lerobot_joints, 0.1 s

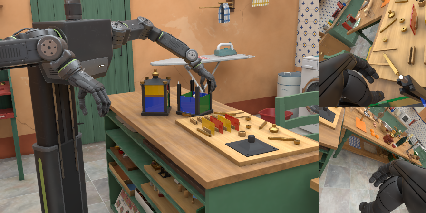R joints 112 96 -107 128 -98 59 -166, 416 -342 302, 0 0 -100, 94 34 0, 40, tips 13 13 104, 18 66 105, 3 66 106, -10 66 102, -23 68 92. L joints 65 103 -101 82 125 -23 -35, 333 657 142, -2 2 -100, -99 -16 2, 24, tips 12 -21 105, 20 -57 106, 6 -57 105, -9 -35 50, -19 -35 45. Torso joints 862. Base. Camera 1060 -1078 572, -49 83 -26, 86 50 -3
{"right_j1.pos": 111.6, "right_j2.pos": 96.2, "right_j3.pos": -106.8, "right_j4.pos": 128.2, "right_j5.pos": -97.5, "right_j6.pos": 59.1, "right_j7.pos": -165.7, "right_grip.pos": 50, "right_thumb_x.pos": 12.6, "right_thumb_y.pos": 13.0, "right_thumb_z.pos": 104.2, "right_index_x.pos": 17.6, "right_index_y.pos": 65.7, "right_index_z.pos": 105.4, "right_middle_x.pos": 3.4, "right_middle_y.pos": 66.0, "right_middle_z.pos": 105.8, "right_ring_x.pos": -10.4, "right_ring_y.pos": 66.1, "right_ring_z.pos": 102.3, "right_little_x.pos": -23.2, "right_little_y.pos": 67.8, "right_little_z.pos": 91.9, "left_j1.pos": 65.1, "left_j2.pos": 103.5, "left_j3.pos": -100.5, "left_j4.pos": 81.7, "left_j5.pos": 124.8, "left_j6.pos": -23.0, "left_j7.pos": -35.3, "left_grip.pos": 29, "left_thumb_x.pos": 12.5, "left_thumb_y.pos": -20.8, "left_thumb_z.pos": 104.7, "left_index_x.pos": 19.7, "left_index_y.pos": -56.9, "left_index_z.pos": 106.1, "left_middle_x.pos": 5.6, "left_middle_y.pos": -57.0, "left_middle_z.pos": 105.1, "left_ring_x.pos": -8.7, "left_ring_y.pos": -34.8, "left_ring_z.pos": 49.8, "left_little_x.pos": -18.6, "left_little_y.pos": -34.9, "left_little_z.pos": 45.0, "t1.pos": 861.6, "forward.pos": 0.0, "left.pos": 0.0, "turn_left.pos": 0.0}

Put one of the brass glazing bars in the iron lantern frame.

{"right_j1.pos": 111.6, "right_j2.pos": 96.3, "right_j3.pos": -106.8, "right_j4.pos": 128.2, "right_j5.pos": -97.5, "right_j6.pos": 59.1, "right_j7.pos": -165.8, "right_grip.pos": 50, "right_thumb_x.pos": 12.7, "right_thumb_y.pos": 13.0, "right_thumb_z.pos": 104.1, "right_index_x.pos": 17.6, "right_index_y.pos": 65.9, "right_index_z.pos": 105.3, "right_middle_x.pos": 3.4, "right_middle_y.pos": 65.9, "right_middle_z.pos": 105.8, "right_ring_x.pos": -10.5, "right_ring_y.pos": 66.8, "right_ring_z.pos": 102.2, "right_little_x.pos": -23.0, "right_little_y.pos": 67.5, "right_little_z.pos": 91.9, "left_j1.pos": 47.2, "left_j2.pos": 101.6, "left_j3.pos": -85.1, "left_j4.pos": 86.8, "left_j5.pos": 84.4, "left_j6.pos": -18.3, "left_j7.pos": 22.2, "left_grip.pos": 33, "left_thumb_x.pos": 12.5, "left_thumb_y.pos": -19.2, "left_thumb_z.pos": 104.6, "left_index_x.pos": 19.7, "left_index_y.pos": -59.1, "left_index_z.pos": 105.2, "left_middle_x.pos": 5.6, "left_middle_y.pos": -58.2, "left_middle_z.pos": 105.1, "left_ring_x.pos": -8.7, "left_ring_y.pos": -34.0, "left_ring_z.pos": 54.1, "left_little_x.pos": -18.0, "left_little_y.pos": -34.1, "left_little_z.pos": 46.9, "t1.pos": 861.6, "forward.pos": -0.1, "left.pos": 0.0, "turn_left.pos": 0.0}
